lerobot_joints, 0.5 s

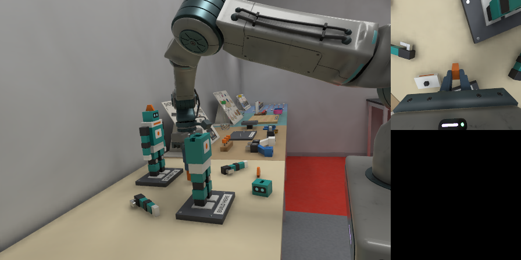R joints -19 65 -58 89 61 62 134, 612 -157 64, 0 0 -100, 16 99 0, 17. Torso joints 466. Base. Camera 193 519 321, 49 -85 -17, -87 -48 -9
{"j1.pos": -18.7, "j2.pos": 65.1, "j3.pos": -57.6, "j4.pos": 88.9, "j5.pos": 60.7, "j6.pos": 61.6, "j7.pos": 133.9, "grip.pos": 15, "t1.pos": 465.8, "forward.pos": 0.0, "left.pos": 0.0, "turn_left.pos": 0.0}

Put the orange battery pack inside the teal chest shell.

{"j1.pos": -21.6, "j2.pos": 52.4, "j3.pos": -59.7, "j4.pos": 90.1, "j5.pos": 48.1, "j6.pos": 67.1, "j7.pos": 106.3, "grip.pos": 0, "t1.pos": 466.2, "forward.pos": 0.0, "left.pos": 0.0, "turn_left.pos": 0.0}
